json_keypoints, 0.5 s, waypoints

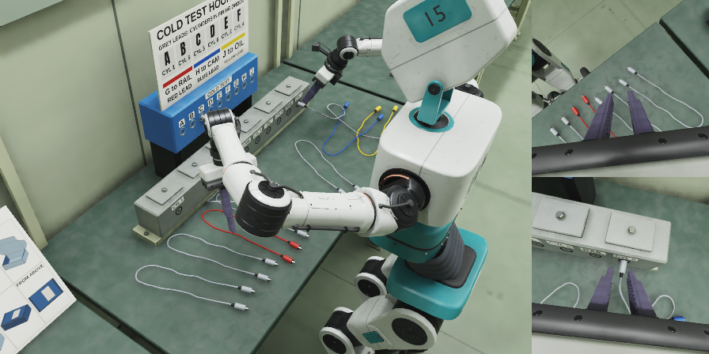R 571 -344 116, 46 2 -89, 5 -100 1, 27. L 370 347 200, -32 19 -93, 50 86 0, 27. Base. Camera -123 986 1103, 40 -61 -68, -83 -56 1
{"right": {"points": [515.6, -346.4, 222.8, 569.8, -320.9, 116.3, 572.3, -367.5, 116.6]}, "left": {"points": [408.8, 324.2, 311.9, 382.2, 367.4, 200.6, 358.4, 326.5, 200.4]}, "base": [0.0, 0.0, 0.000]}

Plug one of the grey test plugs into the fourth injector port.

{"right": {"points": [474.8, -321.4, 260.3, 500.5, -274.6, 149.9, 529.1, -316.4, 150.5]}, "left": {"points": [409.0, 324.2, 311.6, 382.6, 367.5, 200.4, 358.7, 326.6, 200.2]}, "base": [-0.1, 0.0, 0.000]}
